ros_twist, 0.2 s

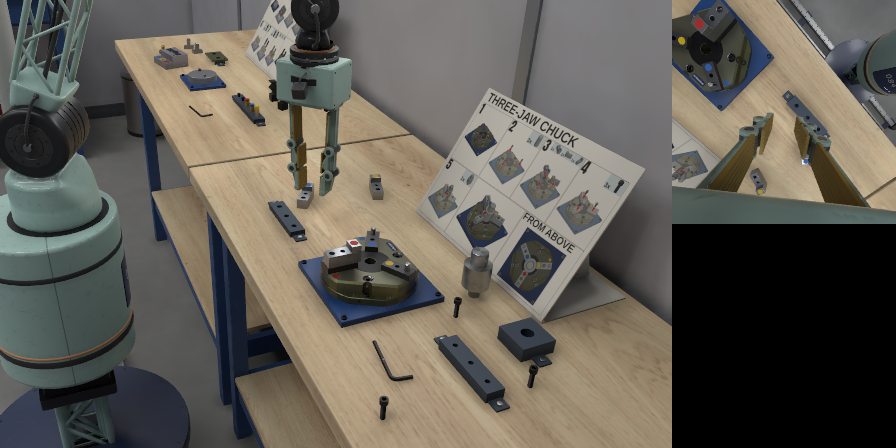R 508 -211 114, -1 -3 -100, -64 77 -2, 44. Base. Camera 53 -1352 717, 35 79 -50, 92 -39 3

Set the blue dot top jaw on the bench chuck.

twist: {linear: {x: 0.038, y: 0.219, z: -0.070}, angular: {x: 0.00, y: 0.02, z: 0.53}}
gripper: {position: 0.044}
cmd_vel: {linear: {x: 0.000, y: 0.000}, angular: {z: 0.00}}
